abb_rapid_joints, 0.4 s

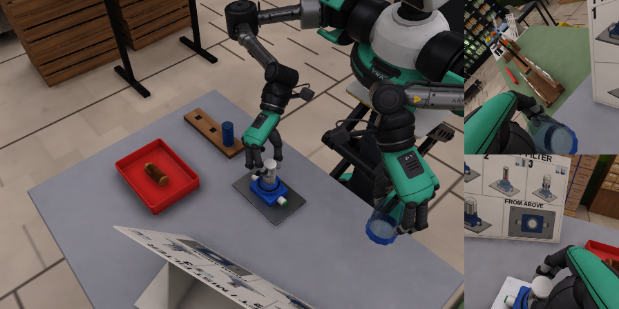R joints 93 39 -82 115 -128 65 -90, 520 23 107, 2 42 -91, 100 1 2, 24, tips 15 25 124, 24 62 125, 6 66 125, -10 43 56, -22 42 51. L joints 152 51 -128 110 90 -108 124, 470 310 213, 0 0 -100, -17 -99 0, 47, tips 15 -13 124, 24 -75 125, 7 -74 125, -10 -43 56, -22 -42 50. Torso joints 207. Base. Camera 904 468 809, -36 -57 -74, -82 57 -5
T_ROB_R: MoveAbsJ [93.2,39.2,-82.5,115.3,-127.6,65.4,-90.3], vmax, fine, tool0;
T_ROB_R: g_MoveTo 23.6;
T_ROB_R: Set_thumb [15.1,25.0,124.4];
T_ROB_R: Set_index [24.2,61.5,125.2];
T_ROB_R: Set_middle [5.9,65.6,125.3];
T_ROB_R: Set_ring [-9.8,42.9,56.2];
T_ROB_R: Set_little [-22.0,42.2,51.2];
T_ROB_L: MoveAbsJ [151.6,51.1,-127.9,110.5,90.0,-108.0,123.9], vmax, fine, tool0;
T_ROB_L: g_MoveTo 47.0;
T_ROB_L: Set_thumb [14.8,-12.8,124.1];
T_ROB_L: Set_index [23.8,-75.4,125.4];
T_ROB_L: Set_middle [6.5,-74.1,125.3];
T_ROB_L: Set_ring [-10.0,-43.2,55.7];
T_ROB_L: Set_little [-21.8,-41.7,50.2];
Set_torso [206.5];
Set_base [0.0,0.0,0.0];

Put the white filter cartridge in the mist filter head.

T_ROB_R: MoveAbsJ [92.8,39.4,-82.7,115.4,-128.0,65.0,-90.3], vmax, fine, tool0;
T_ROB_R: g_MoveTo 6.8;
T_ROB_R: Set_thumb [20.2,66.2,105.4];
T_ROB_R: Set_index [20.3,42.0,117.7];
T_ROB_R: Set_middle [4.9,42.5,113.2];
T_ROB_R: Set_ring [-9.8,42.9,55.4];
T_ROB_R: Set_little [-21.6,42.2,51.3];
T_ROB_L: g_MoveTo 32.4;
T_ROB_L: Set_thumb [19.6,-58.7,108.2];
T_ROB_L: Set_index [20.9,-51.0,119.0];
T_ROB_L: Set_middle [5.9,-52.1,117.0];
T_ROB_L: Set_ring [-10.1,-43.3,55.6];
T_ROB_L: Set_little [-22.1,-41.7,49.9];
Set_base [-0.1,0.0,0.0];
